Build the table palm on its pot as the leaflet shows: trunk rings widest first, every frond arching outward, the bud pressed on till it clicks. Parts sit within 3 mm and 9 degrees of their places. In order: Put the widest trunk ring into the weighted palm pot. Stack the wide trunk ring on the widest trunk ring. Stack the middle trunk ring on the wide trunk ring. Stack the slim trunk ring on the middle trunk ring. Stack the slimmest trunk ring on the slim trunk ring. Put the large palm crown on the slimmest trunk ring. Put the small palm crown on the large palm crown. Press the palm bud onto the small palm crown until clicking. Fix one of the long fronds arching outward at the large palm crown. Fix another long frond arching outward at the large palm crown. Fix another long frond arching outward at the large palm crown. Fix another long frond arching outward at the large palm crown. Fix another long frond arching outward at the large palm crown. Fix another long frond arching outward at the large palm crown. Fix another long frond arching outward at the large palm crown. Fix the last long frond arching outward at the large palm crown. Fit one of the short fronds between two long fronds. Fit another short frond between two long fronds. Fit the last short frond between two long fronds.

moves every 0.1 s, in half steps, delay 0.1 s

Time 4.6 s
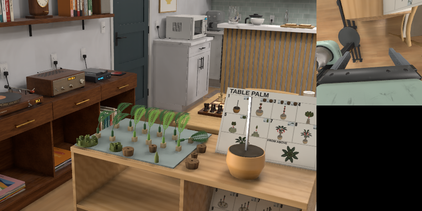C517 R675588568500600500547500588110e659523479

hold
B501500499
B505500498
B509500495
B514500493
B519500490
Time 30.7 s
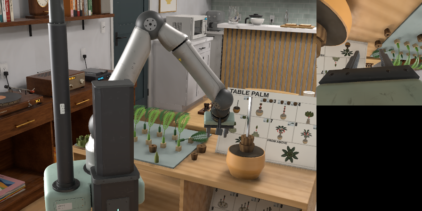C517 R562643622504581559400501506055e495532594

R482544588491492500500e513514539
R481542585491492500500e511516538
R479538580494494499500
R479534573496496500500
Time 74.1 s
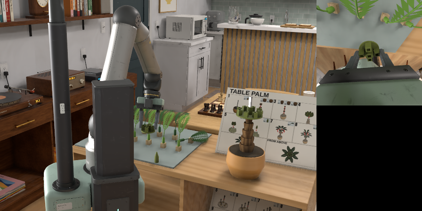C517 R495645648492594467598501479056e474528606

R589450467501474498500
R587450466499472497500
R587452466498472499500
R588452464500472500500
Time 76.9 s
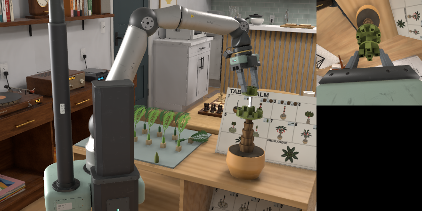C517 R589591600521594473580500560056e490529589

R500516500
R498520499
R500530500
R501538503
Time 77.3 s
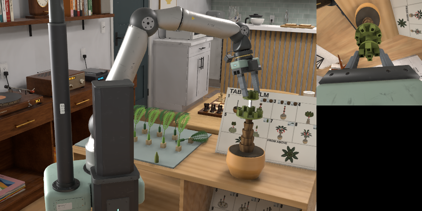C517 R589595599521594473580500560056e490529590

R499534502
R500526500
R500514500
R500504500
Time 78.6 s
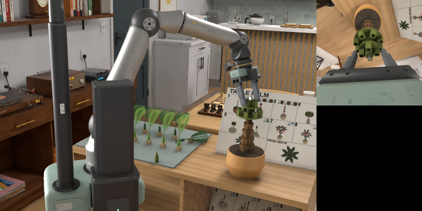C517 R589602599521594473580500560068e491529590

R452472529496508498500
R431498531493514496500
R418532526489522494500
R413554521486528492500
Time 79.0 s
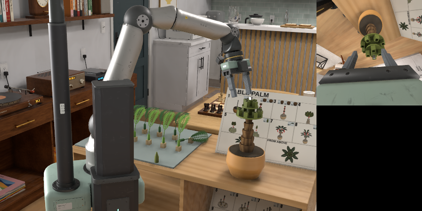C517 R579597605521593469583500556068e484527590

R415562517483532493500
R418564512483532493500
R422566510482534495500
R419566510483534498466
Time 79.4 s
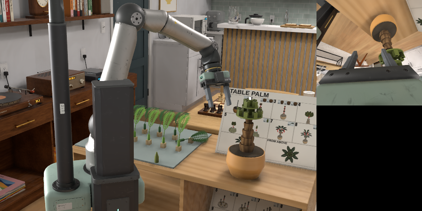C517 R560610608518587454594500535068e478526592

R418570512483532498500
R415570510483528498500
R416570511487524500500
R418570512491518500500
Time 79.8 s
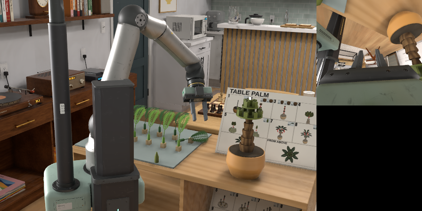C517 R542625611507579439599500512034e480527599

R417572514e508508523
R416572516
R418570517502502501500
R420568518
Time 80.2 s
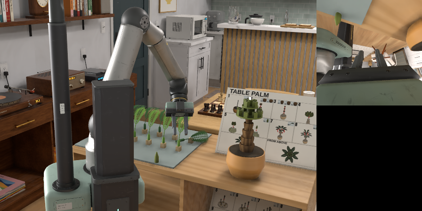C517 R524641614503576436600500504034e482530605

R422562517
R434552516
R451538514
R470522509
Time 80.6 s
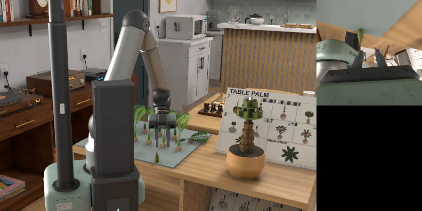C517 R507655617503577436600500504034e482533613

R489508503
hold
hold
hold
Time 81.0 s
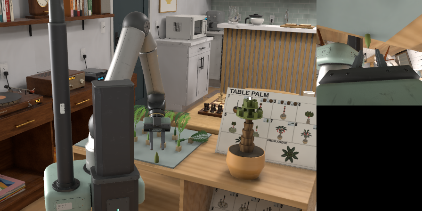C517 R503657619502577436600500503034e482534616

R500514500
R498530499
R498538499
R498538499
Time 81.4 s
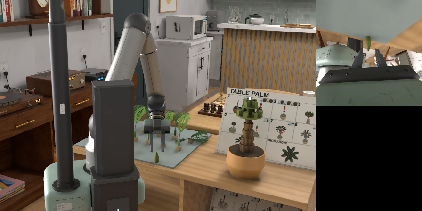C517 R503661619502577436600500503034e484535618

R498532499
R497526501500498500500
R500514500
R500506500
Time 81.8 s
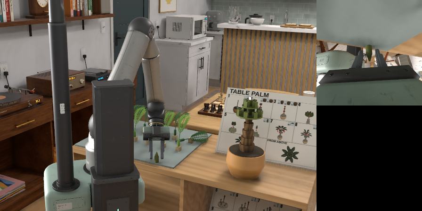C517 R503668618502577436600500504034e486540624

hold
hold
R500498500500500500466
hold
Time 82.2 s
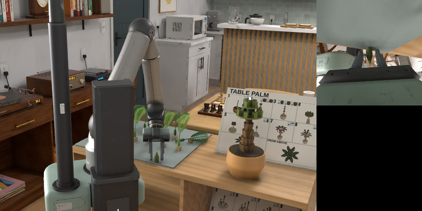C517 R503669619503577436600500504034e487540625

R500500500
hold
R502498501
R504484502
R509468505
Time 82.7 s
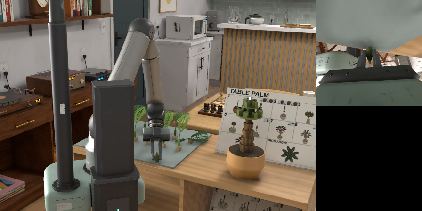C517 R503668619503577436600500504017e487540624

R530456512
R555448521
R570442522
R578440520
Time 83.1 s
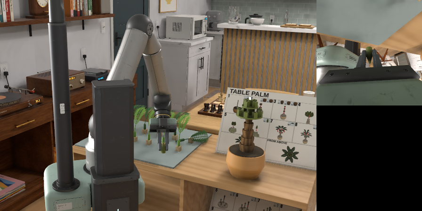C517 R511658622502577436600500504017e485536619

R584438514
R584438505498500499500e517496477
R583438498
R583436495
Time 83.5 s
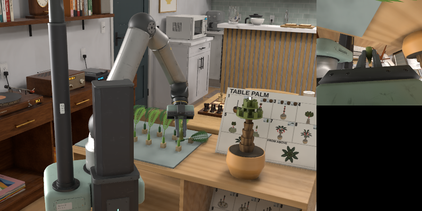C517 R530644624502577436600500504017e487534613

R580434491
R577432488
R577430485
R575430484
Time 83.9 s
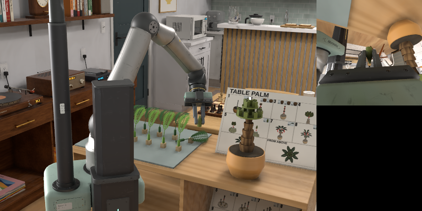C517 R547629622502577436600500504017e490534609

R574430481
R573428479
R572428476
R571428475
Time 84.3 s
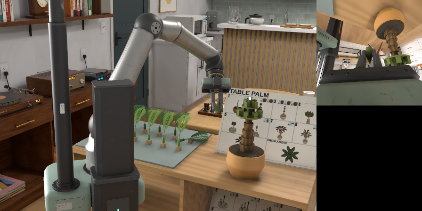C517 R564612618502577436600500504017e493534607

R570430472
R569432469
R565438465
R560446462
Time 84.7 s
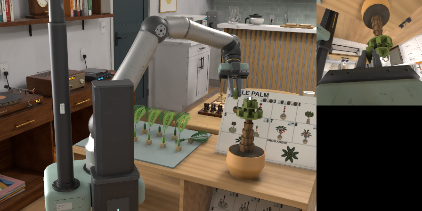C517 R579597611502577436600500504017e499537606

R547460469
R531476476
R516488488
hold
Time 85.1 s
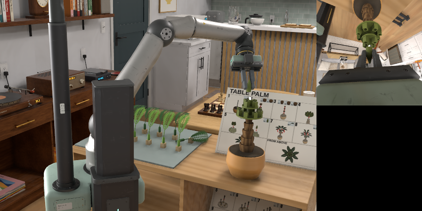C517 R588589605502577436600500504017e504539605

hold
hold
R500504479
R501508464
R500512466
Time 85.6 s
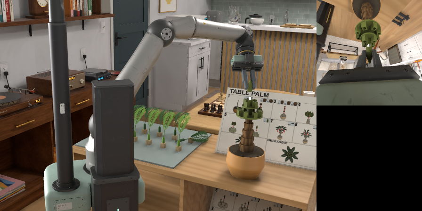C517 R588590603502576435600500504017e504539604

R500514479
R500514491
R502512496e504500493
R500512500
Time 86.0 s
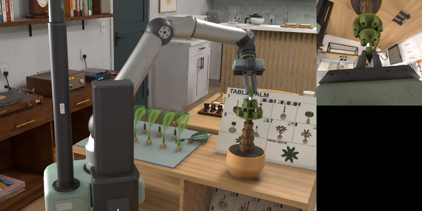C517 R589592598503576436600500504017e503538602

R500510500
R500510500
R500508500
R500506500
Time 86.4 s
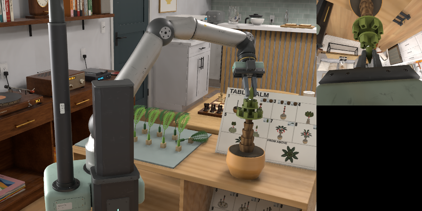C517 R589595598503576436600500504017e504538602

R500508500
R500508500
R500510500
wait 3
R500506500
R500504500
R500502500
R500500500
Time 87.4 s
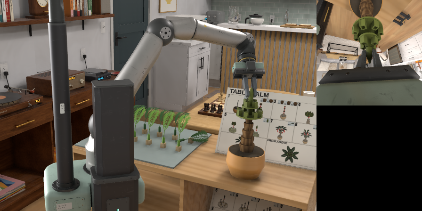C517 R589595598503577436600500504017e504538602

hold
R500498500
hold
hold
R500498500500500500515
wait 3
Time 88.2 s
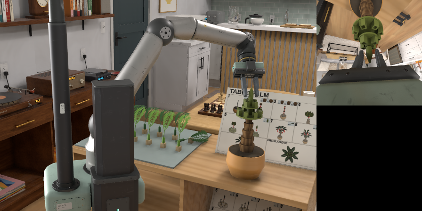C517 R589595598502577436600500504032e504538602

R499492506
R498476520
R492466535
R482468541
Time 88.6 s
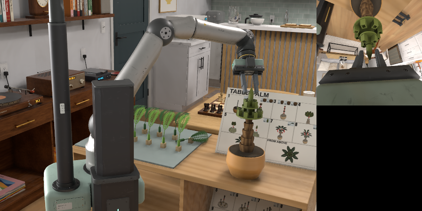C517 R588591601502577436600500504032e504538602

R461480542
R435498549
R417514555
R413522555
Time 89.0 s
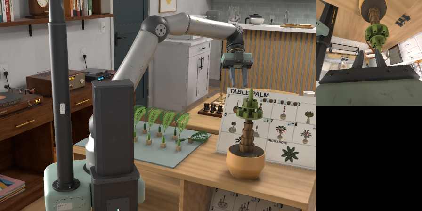C517 R577588611503577436600500504032e499536604

R412528552
R411532550
R411532547500500500494
R411532547
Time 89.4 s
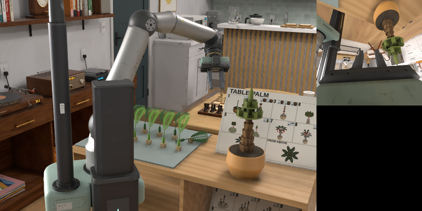C517 R558595623503576436600500504030e489532605

R411534547
R412536545501502503500
R412536545
R411538547504504500500
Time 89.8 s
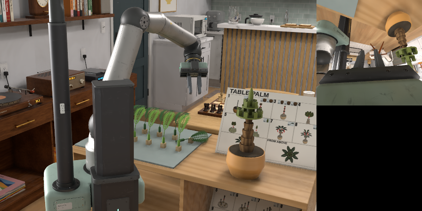C517 R538603633503577436600500504026e481529605

R409540546509508500500
R409542546515510501500
R411542547520514502500
R409542546521516500500
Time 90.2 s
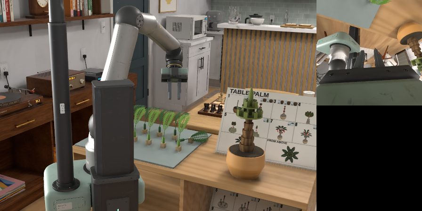C517 R518612644499582442600500498026e476528606

R409544546523518499500
R410544549526520498500
R412544548527520497500
R412546548527520497500
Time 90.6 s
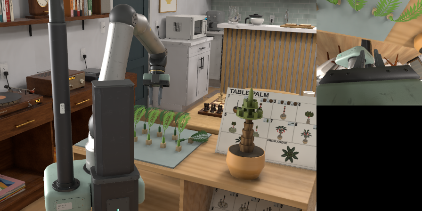C517 R498622654494590458599499484026e471527605

R411548547527522497500
R413548546528522495500
R416548545526520494500e489498496
R416550545524518493500
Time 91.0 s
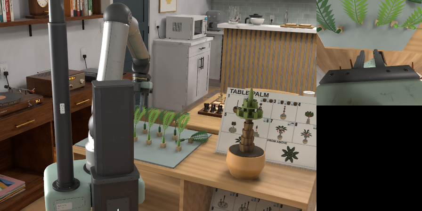C517 R478632664493597478595500468026e466526603

R419554544523516492500
R419556544520516493500
R428558540517514493500
R439562537513510493500
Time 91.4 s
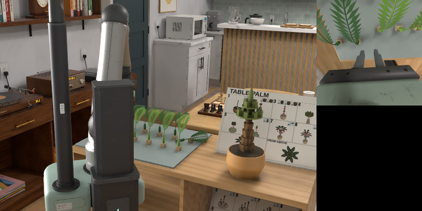C517 R460644674497600494590500456026e464527607

R457560529
R479550518503502499500
R493532508
R499514502
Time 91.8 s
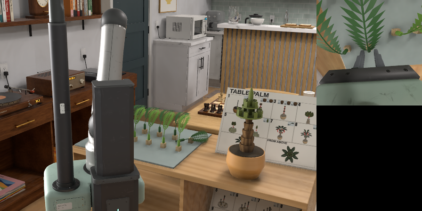C517 R452656679499600498588500453026e462531618

hold
hold
hold
R500516500
R501530498502498501500
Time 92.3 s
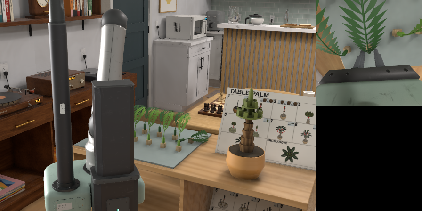C517 R452657679499600498588500453026e462532620

R500534500
R498528499
R498518499
R500506500501500498474
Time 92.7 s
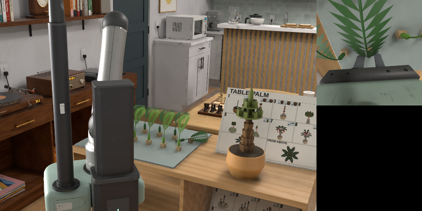C517 R452664679499600499589501454026e462534624

hold
R500500500500500500500
hold
R501498498
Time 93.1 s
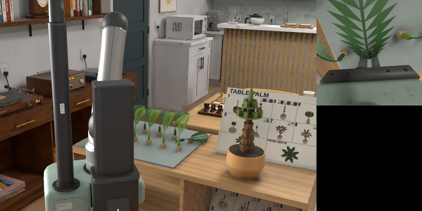C517 R452665679499600499589500454011e462535625

R500484500
R500470500
R500462500
R505464498
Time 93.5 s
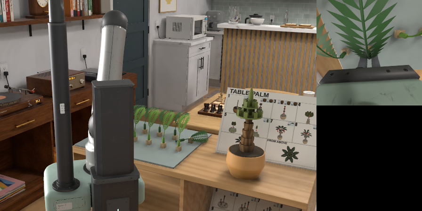C517 R452660679499600499589500454011e462533622

R529464497500506500500
R557462497500516500500
R578460490500526500500
R590460485500534500500
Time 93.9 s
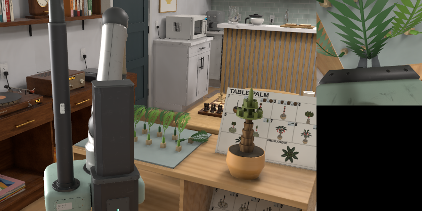C517 R461652678499600499584500446011e463530615

R595460481500542500500
R596460479500546500500
R594460474498550499500
R591460470498552499500
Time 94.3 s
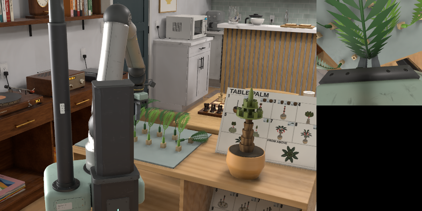C517 R481643674499600500562501422011e466527607

R589460467501554498500
R587462466501556498500
R583464465498556499500
R579466464498556499500
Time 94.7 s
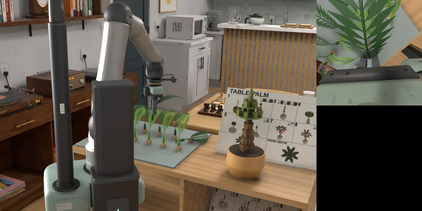C517 R501634666499600501525501403011e467525600

R576466462500556500500
R575466459500558500500
R572468460498558499500
R569468458499556497500
